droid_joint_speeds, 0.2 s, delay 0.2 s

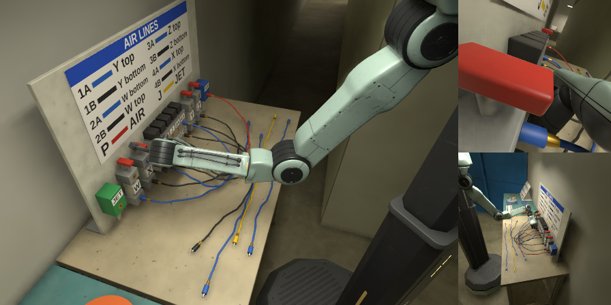R joints -60 26 75 -46 -97 109, 519 426 49, 31 14 -94, 62 -78 9, 0, tips 21 41 129, 25 66 131, 8 55 75, -14 52 67. Torso joints 705. Base. Camera -246 604 762, 66 -36 -66, -48 -88 0

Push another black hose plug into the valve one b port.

[0.00, 0.22, -0.36, 0.00, -0.11, 0.23, 1.00, 0.000, 0.000, 0.000, 0.000, 0.000, 0.000, 0.000, 0.000, 0.000, 0.000, 0.000, 0.000, 0.000, 0.000, 0.000, 0.00]
